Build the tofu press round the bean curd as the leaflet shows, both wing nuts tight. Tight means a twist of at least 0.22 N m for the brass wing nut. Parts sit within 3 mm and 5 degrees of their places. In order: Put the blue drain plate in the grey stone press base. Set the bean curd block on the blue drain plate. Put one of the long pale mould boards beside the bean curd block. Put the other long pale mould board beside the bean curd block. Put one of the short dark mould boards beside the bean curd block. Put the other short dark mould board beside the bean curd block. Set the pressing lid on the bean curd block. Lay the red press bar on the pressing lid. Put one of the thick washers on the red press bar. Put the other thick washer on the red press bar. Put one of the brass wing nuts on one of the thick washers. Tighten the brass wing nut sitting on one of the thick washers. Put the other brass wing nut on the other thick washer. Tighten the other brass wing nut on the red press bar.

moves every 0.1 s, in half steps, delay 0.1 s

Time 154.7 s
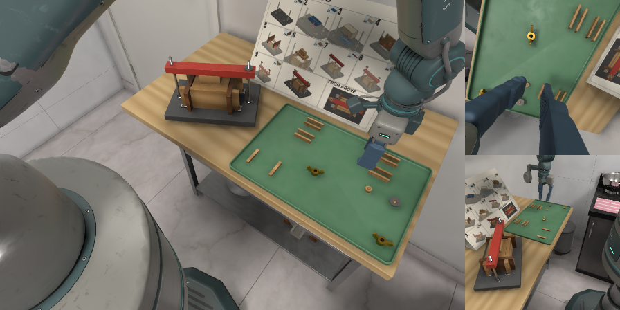C553 R573628342504600508555491583031e515491312

R557530437499510498500
R548544447499510498500
R535558460499508498500
R519558478
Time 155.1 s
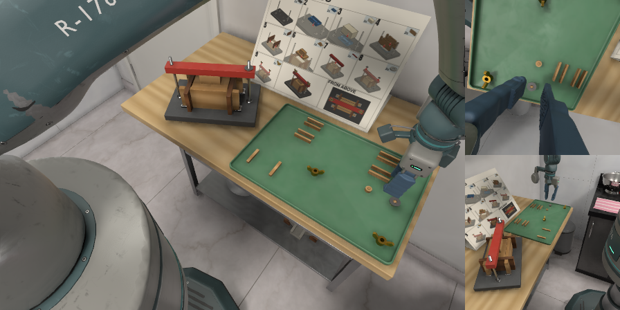C553 R585637329505600507561492579031e523502306

R505546493
R497524500
hold
hold
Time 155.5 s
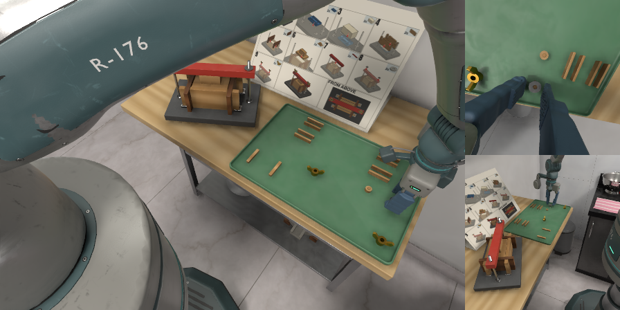C553 R586646328505600507562492578031e524508306

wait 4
R497496500
hold
hold
hold
R496498498
R498500497
R498502497
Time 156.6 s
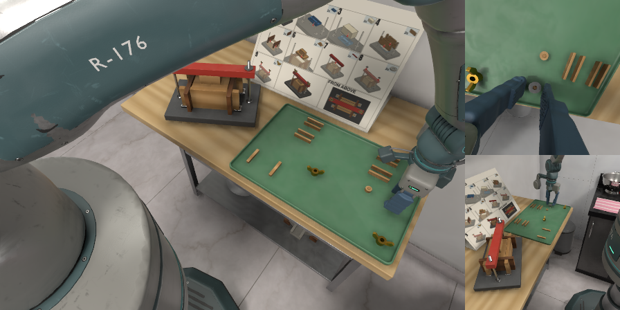C553 R586646328505600507562491578031e524507306

R499504498
R499504498
R496504498
R496504498
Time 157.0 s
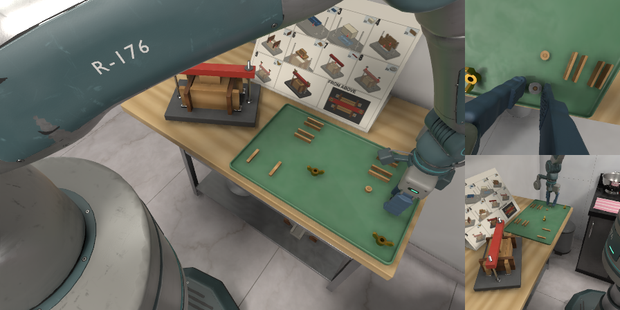C553 R587647328505600507562491578031e525509306

R496504498
R497504500
R497504500
R497502500
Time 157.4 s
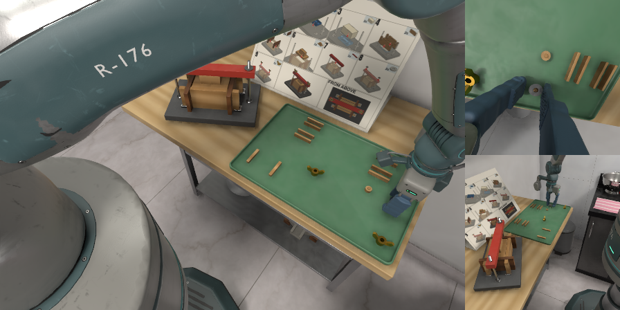C553 R586649328505600507562491578031e525510306

R497500500
R499500498
hold
hold
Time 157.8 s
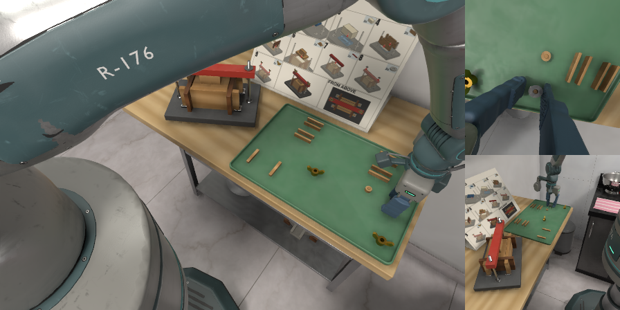C553 R586649328505600507562491578031e525511306

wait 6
R497496500500500500492
hold
hold
hold
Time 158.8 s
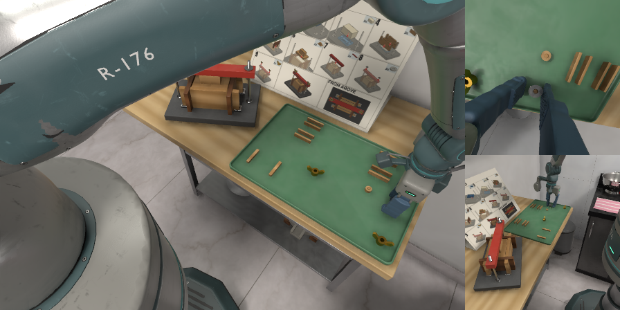C553 R586649328505600507562492578024e525511306

R497498500500500500497
hold
hold
R497496500500500500496
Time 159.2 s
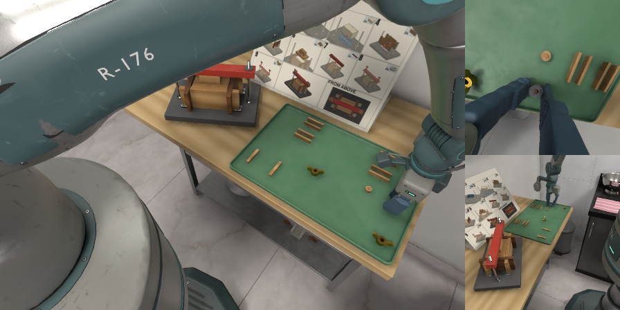C553 R586649328505600507562492578023e525511306

R497496500500500500509
hold
hold
hold
hold
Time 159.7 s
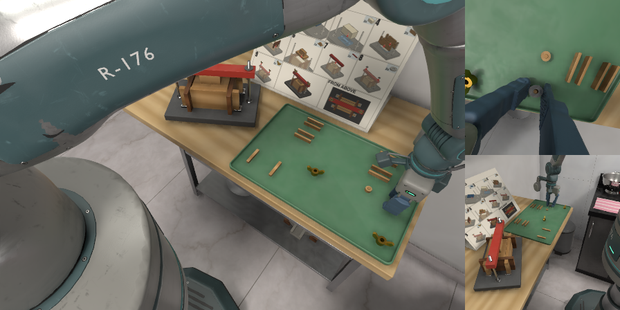C553 R586649328505600507562492578024e525511306

R498496497
R498492497
R497490500
R497490500
R497490500
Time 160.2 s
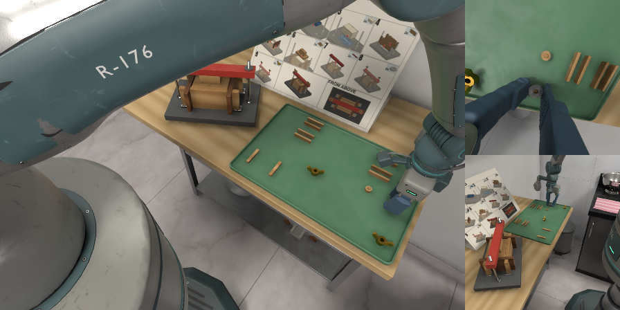C553 R586648328505600507562492578024e525510306

hold
R496494498
hold
hold
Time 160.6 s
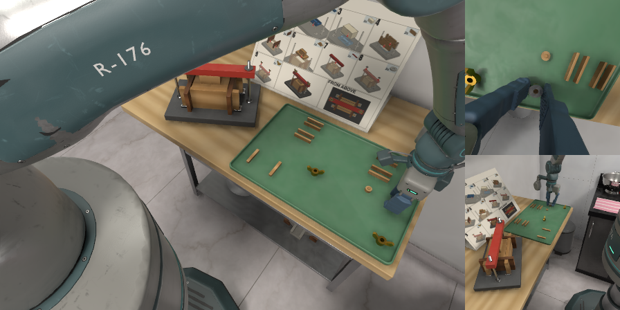C553 R586647327505600507562492578024e525509306

hold
R496476501
R491454505
R474440515502498499500
R455444528500496500500
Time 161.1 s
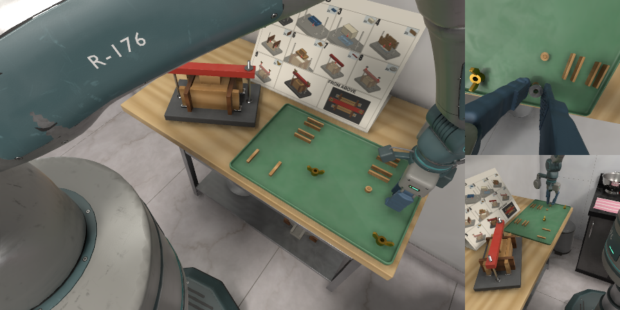C553 R585642328505600507562491578024e522502306

R446454538500494500500
R440464541500492500500
R437470542501492502500
R436470541500494503500
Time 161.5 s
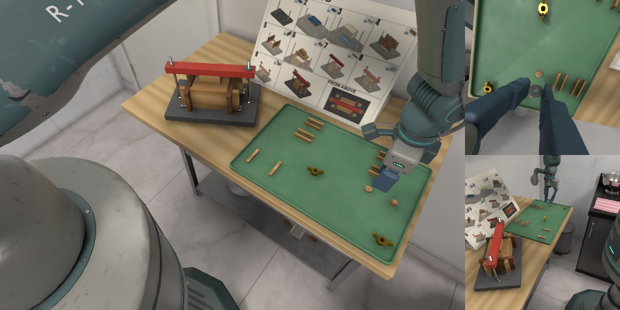C553 R574633336506600507558491581024e516491312

R437468542501494502500
R436468541501494502500
R434468542500492500500
R435468543500492500500
